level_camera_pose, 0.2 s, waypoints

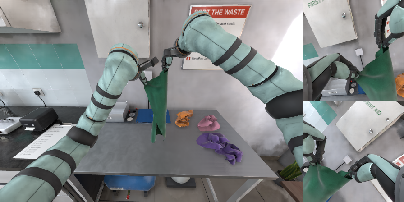R 63 101 465, -11 92 38, -28 -39 88, 0, tips 12 42 101, 19 45 105, 4 42 103. L -27 153 442, 42 80 43, 37 28 -89, 0, tips 10 -35 105, 18 -40 105, 3 -42 106. Base. Head 2 27. Camera 600, 0 50 87, 100 0 0
R516525366489592538472461588000t500500500i500500500m500500500 L493538361542580543537528411000t500500500i500500500m500500500 B500500500 E500500

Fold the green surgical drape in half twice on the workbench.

R515526365486592536465461585000t503508496i498491496 L491535360534584543529534411000t505479491i498513494m501508496
